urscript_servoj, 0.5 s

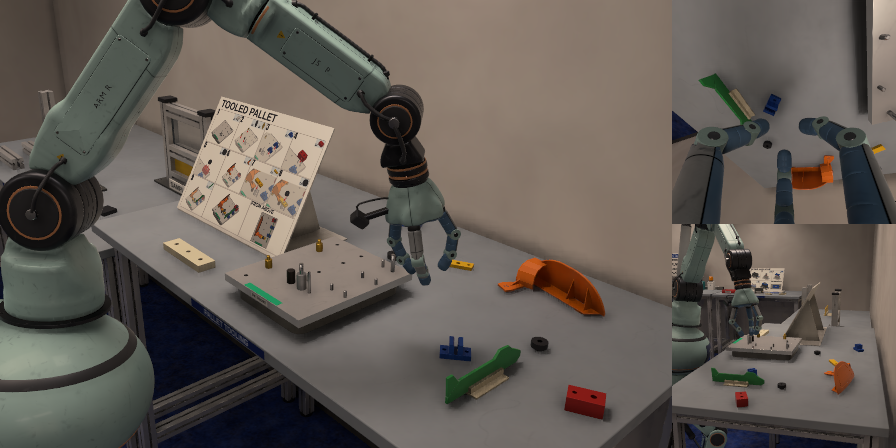R joints 68 25 97 13 43 -88, 212 -518 147, 10 -20 -97, 97 23 5, 40, tips 0 -28 146, 24 14 147, -24 14 146. Torso joints 255. Base. Camera -710 -791 612, 84 39 -38, 43 -90 1
servoj([1.1810, 0.4344, 1.6883, 0.2309, 0.7450, -1.5395])
rq_move(184)
set_thumb([0.000, -0.028, 0.146])
set_index([0.024, 0.014, 0.147])
set_middle([-0.024, 0.014, 0.146])
set_torso([0.255])
set_base([0.000, 0.000, 0.0000])

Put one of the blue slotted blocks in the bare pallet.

servoj([1.2060, 0.7781, 1.2776, 0.1665, 1.0326, -1.5359])
set_middle([-0.024, 0.015, 0.146])
